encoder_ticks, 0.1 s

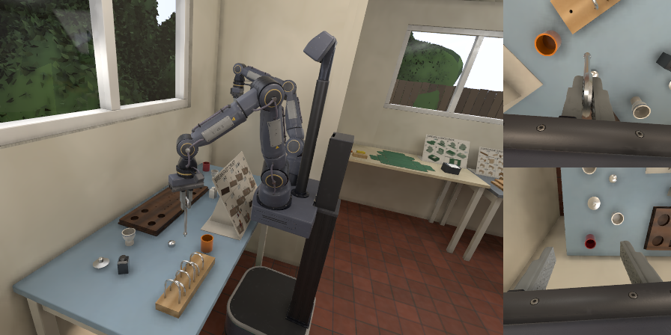R joints 11 24 22 55 -30 104 -8, 500 -319 462, 0 0 -100, -18 98 0, 77. L joints 14 7 -31 107 -14 53 -71, 297 480 228, 0 0 -100, 55 83 0, 9. Torso joints 595. Base. Camera -175 1153 721, 31 -87 -37, -92 -38 11
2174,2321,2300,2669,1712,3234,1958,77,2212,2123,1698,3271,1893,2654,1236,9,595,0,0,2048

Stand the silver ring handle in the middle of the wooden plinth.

2174,2321,2300,2669,1712,3234,1958,77,2197,2148,1699,3248,1908,2654,1349,0,596,0,0,2048
